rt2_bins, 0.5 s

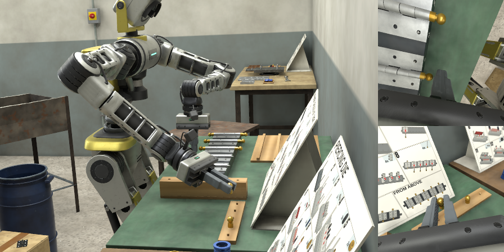R 416 -562 82, 84 -38 -38, -41 -91 0, 13. L 249 -56 40, -1 -2 -100, -100 3 1, 0. Base. Camera 541 -1776 511, -17 96 -22, 99 16 -5

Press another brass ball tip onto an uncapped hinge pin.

0 122 190 163 143 160 103 255 125 116 129 118 127 128 255 128 128 128
